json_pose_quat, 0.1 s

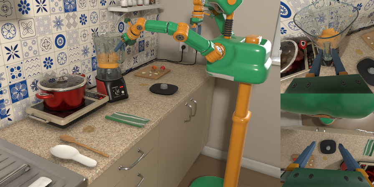R 228 23 341, 0 0 -100, 0 100 0, 80. L 558 346 314, 73 -18 -66, -25 -97 -1, 30. Camera -300 1556 640, 47 -80 -37, -86 -51 1
{"right": {"position": [0.228, 0.023, 0.341], "rotation": [0.001, 0.000, -1.000, 0.001], "gripper": 0.080}, "left": {"position": [0.558, 0.346, 0.314], "rotation": [0.050, 0.904, -0.116, 0.408], "gripper": 0.030}}

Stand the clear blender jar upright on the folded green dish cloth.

{"right": {"position": [0.227, 0.023, 0.341]}, "left": {"position": [0.564, 0.344, 0.315], "rotation": [0.049, 0.904, -0.116, 0.409]}}
